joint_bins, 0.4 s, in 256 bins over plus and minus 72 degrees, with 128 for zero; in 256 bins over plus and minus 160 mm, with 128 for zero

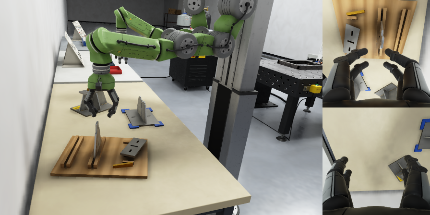R joints 28 -18 88 45 116 152 -2, 444 -391 236, 0 0 -100, 0 100 0, 126, tips 18 -74 147, 18 74 147, -18 74 147, -18 -74 147. L joints 7 21 56 20 139 121 -62, 616 260 171, -1 -1 -100, 97 -23 -1, 38, tips 19 27 146, 18 -27 146, -18 -27 146, -18 27 146. Torso joints 814. Base. Camera 692 1121 539, -31 -88 -37, -95 30 8

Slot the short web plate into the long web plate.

128 128 128 128 128 128 128 255 128 128 128 128 128 128 128 128 128 128 128 128 131 140 117 124 131 122 126 77 128 128 128 128 128 128 128 128 128 128 128 128 128 128 128 128
